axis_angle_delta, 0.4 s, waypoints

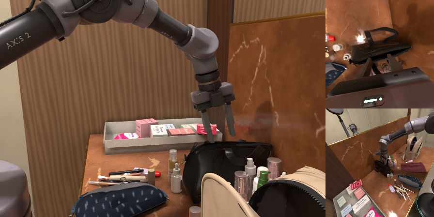R 650 226 176, 26 -2 -96, 96 -3 27, 54. Camera 325 -524 443, 19 95 -23, 98 -20 0

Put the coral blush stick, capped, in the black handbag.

position: -2.9 -2.4 6.5; rotation: 0.10 -0.99 0.11 8.9; gripper: 6.0
